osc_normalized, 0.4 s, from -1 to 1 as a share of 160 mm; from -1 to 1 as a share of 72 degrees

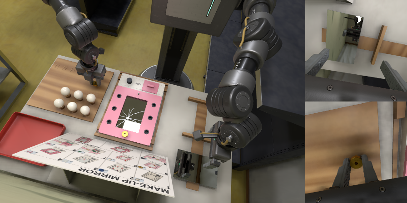R 462 -361 32, 0 0 -100, 0 100 0, 25. L 698 147 146, 0 -1 -100, -100 9 0, 110. Base. Camera 899 -81 767, -48 0 -88, -18 98 10

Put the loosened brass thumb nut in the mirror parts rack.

[-0.001, -0.003, -0.064, 0.000, 0.000, 0.000, 1.00, 0.000, 0.000, 0.000, 0.000, 0.000, 0.000, -1.00, 0.000, 0.000, 0.000]
